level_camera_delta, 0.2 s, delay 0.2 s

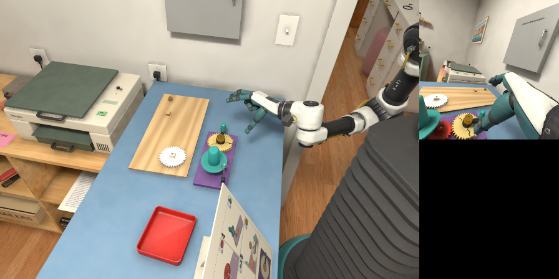R 108 627 732, -68 72 13, -50 -58 64, 96, tips 15 -12 123, 24 105 124, 6 106 125, -10 40 66, -21 39 59. Base. Camera 783, 1 71 70, 100 -2 0

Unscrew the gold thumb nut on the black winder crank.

R513512484505496510500t500500500i499500500r500500500l500500500 B500500500
